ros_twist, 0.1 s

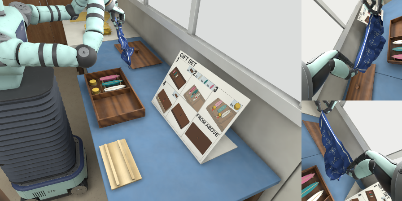R 554 -40 331, 0 0 -100, 92 40 0, 0, tips 13 34 103, 15 43 104, 6 38 53. L 564 201 330, 0 0 -100, -85 53 0, 0, tips 13 -33 103, 14 -44 104, 5 -38 52. Base. Camera 393 -1055 677, 25 75 -62, 95 -30 2

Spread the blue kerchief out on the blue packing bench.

right_twist: {linear: {x: -0.006, y: 0.003, z: 0.003}, angular: {x: 0.00, y: 0.00, z: 0.00}}
right_gripper: {position: 0.000}
right_thumb: {thumb_x: 0.003, thumb_y: 0.011, thumb_z: 0.005}
right_index: {index_x: 0.000, index_y: 0.000, index_z: 0.000}
right_middle: {middle_x: 0.000, middle_y: 0.000, middle_z: 0.000}
left_twist: {linear: {x: -0.006, y: 0.003, z: 0.002}, angular: {x: 0.00, y: 0.00, z: 0.00}}
left_gripper: {position: 0.000}
left_thumb: {thumb_x: 0.000, thumb_y: 0.000, thumb_z: 0.000}
left_index: {index_x: 0.000, index_y: 0.000, index_z: 0.000}
left_middle: {middle_x: 0.000, middle_y: 0.000, middle_z: 0.000}
cmd_vel: {linear: {x: -0.071, y: 0.220}, angular: {z: 0.25}}
